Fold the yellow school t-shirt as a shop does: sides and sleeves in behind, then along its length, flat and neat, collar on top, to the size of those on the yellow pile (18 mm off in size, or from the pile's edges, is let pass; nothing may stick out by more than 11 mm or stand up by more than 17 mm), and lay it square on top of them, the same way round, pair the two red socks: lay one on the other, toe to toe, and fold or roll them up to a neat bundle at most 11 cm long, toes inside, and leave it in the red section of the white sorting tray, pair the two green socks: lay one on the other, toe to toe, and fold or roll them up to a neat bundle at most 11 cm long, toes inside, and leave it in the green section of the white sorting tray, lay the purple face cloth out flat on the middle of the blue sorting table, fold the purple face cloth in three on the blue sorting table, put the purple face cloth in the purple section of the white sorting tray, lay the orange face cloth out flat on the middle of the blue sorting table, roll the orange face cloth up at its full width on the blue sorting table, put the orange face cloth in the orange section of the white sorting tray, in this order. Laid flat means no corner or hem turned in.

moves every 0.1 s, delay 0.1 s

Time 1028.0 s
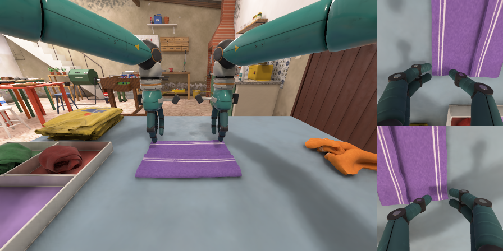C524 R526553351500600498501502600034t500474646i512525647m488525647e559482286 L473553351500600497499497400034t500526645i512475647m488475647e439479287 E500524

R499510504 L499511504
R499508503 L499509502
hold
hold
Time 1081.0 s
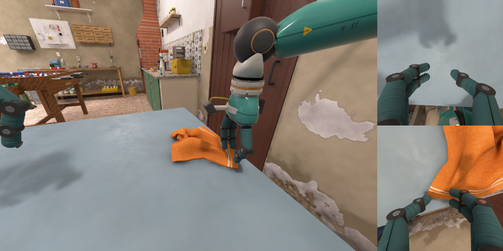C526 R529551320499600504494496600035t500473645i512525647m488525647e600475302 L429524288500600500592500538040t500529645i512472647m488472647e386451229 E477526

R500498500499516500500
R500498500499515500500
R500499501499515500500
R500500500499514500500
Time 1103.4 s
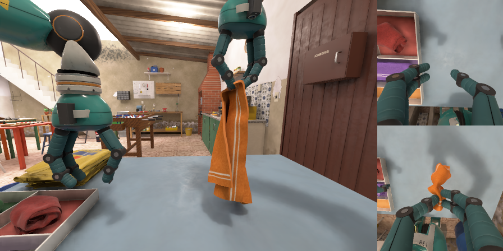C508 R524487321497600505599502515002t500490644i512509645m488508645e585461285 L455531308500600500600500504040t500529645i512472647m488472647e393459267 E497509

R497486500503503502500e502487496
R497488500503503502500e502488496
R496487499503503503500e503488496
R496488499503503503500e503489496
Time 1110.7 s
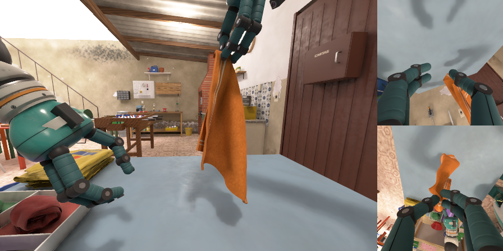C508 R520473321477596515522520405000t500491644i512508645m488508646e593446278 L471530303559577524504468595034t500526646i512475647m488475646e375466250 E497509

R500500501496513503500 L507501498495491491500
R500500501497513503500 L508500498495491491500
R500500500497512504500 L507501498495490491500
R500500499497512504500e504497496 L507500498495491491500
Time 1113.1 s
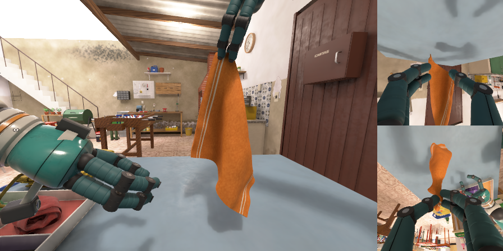C508 R520474322469594516462503408000t500491644i512508645m488508646e597446275 L481530301575554539454500589034t500526646i512475647m488475646e372480247 E497509

hold
hold
hold
hold
hold
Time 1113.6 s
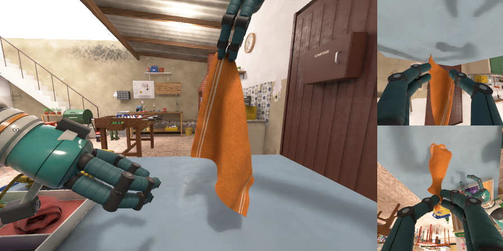C508 R520474322469594516462503408000t500491644i512508645m488508646e597446275 L481530301575554539454500589034t500526646i512475647m488475646e372480247 E497509

hold
hold
hold
hold
hold
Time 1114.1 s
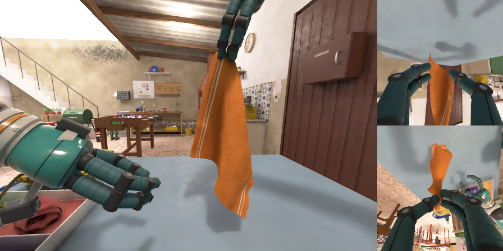C508 R520474322469594516462503408000t500491644i512508645m488508646e597446275 L481530301575554539454500589034t500526646i512475647m488475646e372480247 E497509

hold
hold
hold
hold
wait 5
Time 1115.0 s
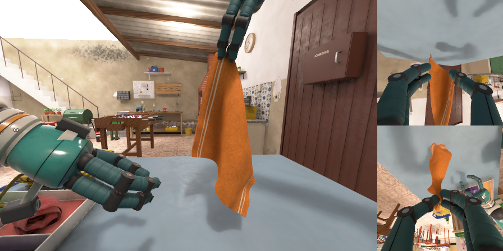C508 R520474322469594516462503408000t500491644i512508645m488508646e597446275 L481530301575554539454500589034t500526646i512475647m488475646e372480247 E497509

hold
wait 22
L500499504500501499500t500499500i500501500m500501500
L501497508501503498500
L501496512502504497500
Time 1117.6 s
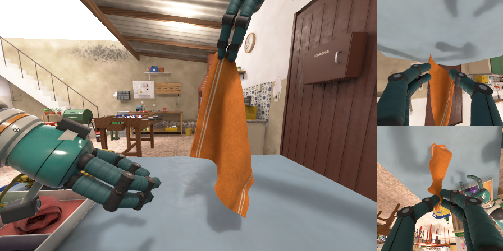C508 R520474322469594516462503408000t500491644i512508645m488508646e597446275 L482529302576553538455501589033t500525646i512475647m488475646e373479248 E497509

L501495515501504496500i500501500
L500495516501504496500e507486509
L500496517502504496500e504502506
L502497515502505496500e501521502
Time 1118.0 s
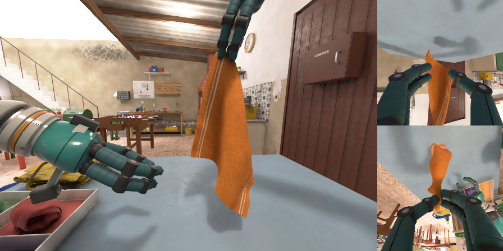C508 R520474322469594516462503408000t500491644i512508645m488508646e597446275 L482527307580549535459501591032t500525646i512476647m488476646e375474251 E497509

L503498515501506496500e501533501
L504495516502506495500e504535501
L505497517502506494500
L506497518503506494500
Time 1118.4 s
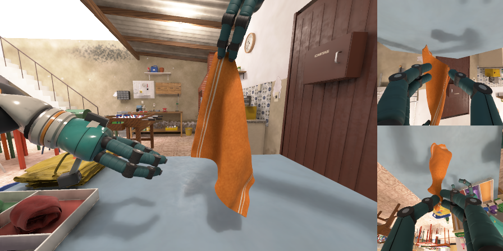C508 R520473322469594516462503408000t500491644i512508645m488508646e597446275 L483526314585543529467501594032t500525646i512476647m488476646e376485251 E497509

L506498517502505495500
L507499516502505495500
L510500514502505496500
L513501513501504496500
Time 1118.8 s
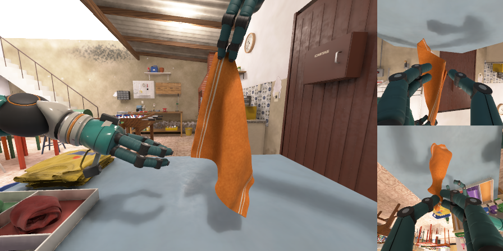C508 R520473322469594516462503408000t500491644i512508645m488508646e597446275 L487525322591534522476501597032t500525646i512476647m488476646e383499256 E497509

L514501512501504497500
L513502510501503497500
L511502508501502498500
L508502506501502498500
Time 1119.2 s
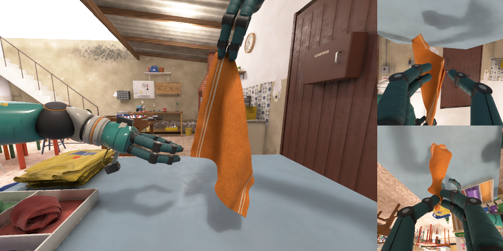C508 R520473322469594516462503408000t500491644i512508645m488508646e597446275 L492525326594530517482500598032t500525646i512476647m488476646e389504260 E497509

L505501504
hold
hold
hold
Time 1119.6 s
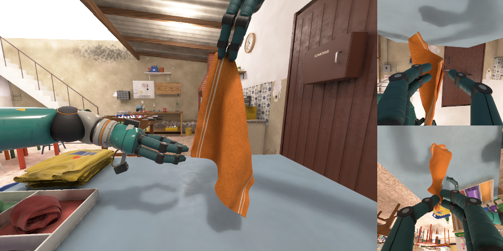C508 R520473322469594516462503408000t500491644i512508645m488508646e597446275 L494526328595528516483500599032t500525646i512476647m488476646e391506261 E497509

Lt500499500i500501500
L503501500m500501500
L506502501
L510503502
L512504502
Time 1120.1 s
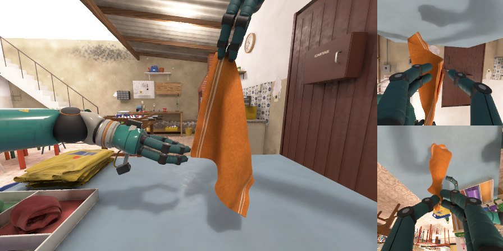C508 R520473322469594516462503408000t500491644i512508645m488508646e597446275 L496526328595528516483500599030t500524646i512477647m488476646e392506261 E497509

L513503501
L513502501
L512501501
L511501501t500498500i500502500m500502500
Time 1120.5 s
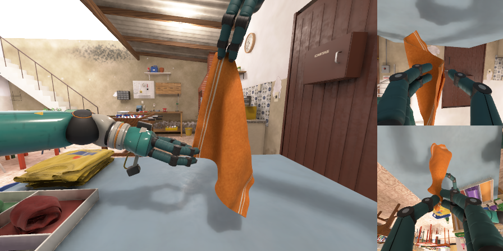C508 R520473322469594516462503408000t500491644i512508645m488508646e597446275 L502527329595528516483500599030t500524646i512477647m488477646e396507264 E497509

L509500501t500496499i500503499
L506500501t500498500i500502500
L503500500
Lt500501500
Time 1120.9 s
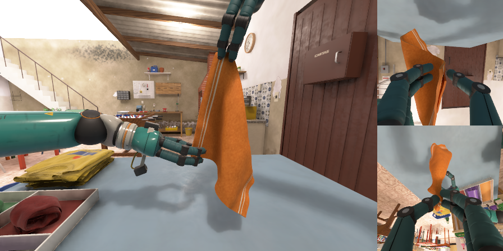C508 R520473322469594516462503408000t500491644i512508645m488508646e597446275 L505528329594528516483500599026t500522645i512479646m488478646e398507265 E497509

hold
Lt500496500i500504500m500504500
Lt500499500i500501500m500501500
Lt500495499i500504499m500503499
Lt500499500i500501500m500501500
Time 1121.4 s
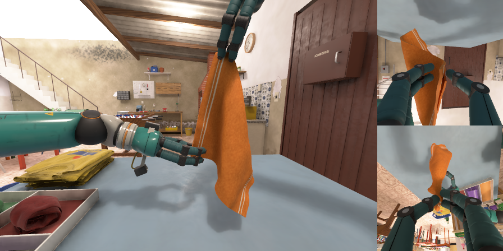C508 R520473322469594516462503408000t500491644i512508645m488508646e597446275 L505527329595528516483500599019t500518645i512483646m488482646e398507265 E497509

Lt500495498i500504499m500503499
Lt500500501i500501501m500502501
Lt500498500i500501500m500501500
Lt500496499i500503499m500503499
Lt500499500i500501500m500501500
Lt500498499i500503499m500502499
Lt500499501i500502501m500501501
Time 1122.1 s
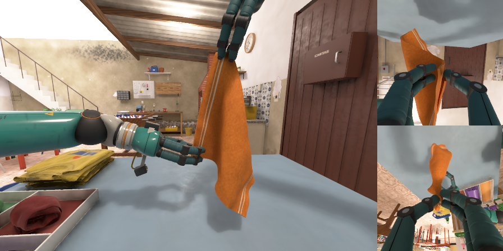C508 R520473322469594516462503408000t500491644i512508645m488508646e597446275 L505527329595528516483500599012t500514645i512486646m488485646e398507265 E497509

Lt500499500i500501500m500500501
Lt500496499i500503499m500503500
Lt500501500i500501500m500499500
Lt500498499i500503499m500502499
Lt500500501i500501501m500502500
Lt500498502i500503501m500504501
Lt500498501i500503501
Lt500496500i500505500m500504500
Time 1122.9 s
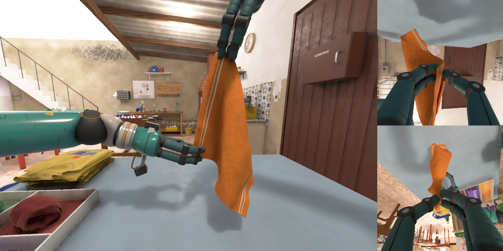C508 R520473322469594516462503408000t500491644i512508645m488508646e597446275 L505527329595528516483500599007t500512646i512489647m488487647e398507265 E497509

Lt500495500i500505500m500506500
Lt500495500i500505500
Lt500495500i500505500m500505500
Lt500494499i500507499m500506499
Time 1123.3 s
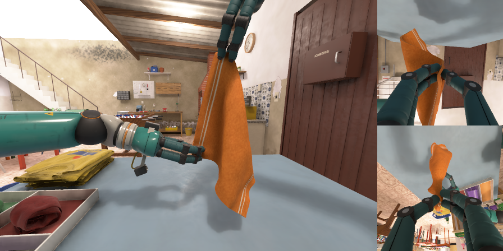C508 R520473322469594516462503408000t500491644i512508645m488508646e597446275 L505527329595528516483500599000t500509646i512493647m488492647e398507265 E497509

Lt500498499m500507499
Lt500497499i500505499m500505499
Lt500492496i500507496m500506497
Lt500487494i500510495m500508495
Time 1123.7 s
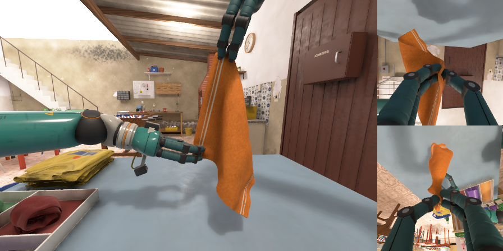C508 R520474322469594516462503408000t500491644i512508645m488508646e597446275 L505527329595528516483500599000t500509647i512494648m488494648e398507265 E497509

Lt500484493i500512494m500510495
hold
hold
hold
hold
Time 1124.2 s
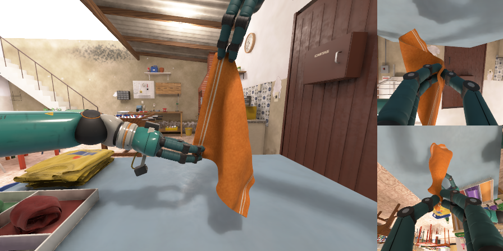C508 R520474322469594516462503408000t500491644i512508645m488508646e597446275 L505527329595528516483500599000t500508646i512495648m488494647e398507265 E497509

hold
L496499500500500502500
R500500500500499501500 L492497500500500505500
R501500500501497502500 L486494499499500507500
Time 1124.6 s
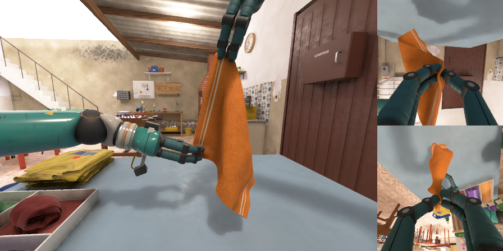C508 R520474322469594516462503408000t500491644i512508645m488508646e597446275 L504527329594530516483499599000t500508646i512495648m488494647e396504266 E497509

R501500500501497502500 L482492499499501509500
R501500500501497502500 L481490498499501510500
R501500501501496502500 L482490498499501510500
R501501501500496502500 L482490498499500510500
